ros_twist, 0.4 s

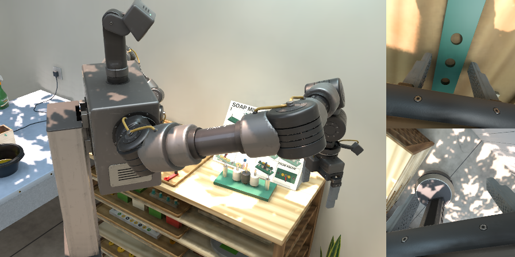R 533 -353 373, 0 0 -100, 0 -100 0, 110. L 265 524 28, 0 0 -100, -74 -67 0, 60. Base. Camera -66 -1075 1029, 27 84 -47, 95 -30 2

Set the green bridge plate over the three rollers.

right_twist: {linear: {x: 0.000, y: 0.000, z: 0.000}, angular: {x: 0.00, y: 0.00, z: 0.00}}
right_gripper: {position: 0.110}
left_twist: {linear: {x: 0.003, y: 0.001, z: -0.022}, angular: {x: 0.00, y: 0.00, z: 0.00}}
left_gripper: {position: 0.060}
cmd_vel: {linear: {x: 0.000, y: 0.000}, angular: {z: 0.000}}
